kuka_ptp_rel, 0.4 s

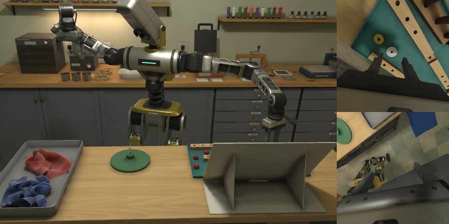R joints 15 112 26 115 -49 114 -143, 251 -353 408, 0 0 -100, 0 -100 0, 110. L joints 109 110 -117 86 -96 80 -155, 230 633 70, 0 0 -100, 73 -68 0, 52. Torso joints 472. Base. Camera 1553 485 761, -88 -23 -40, -26 97 1

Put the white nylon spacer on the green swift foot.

L: PTP_REL {A1 -1.15, A2 -1.05, A3 -5.12, A4 -1.47, A5 1.43, A6 -6.20, A7 0.27}
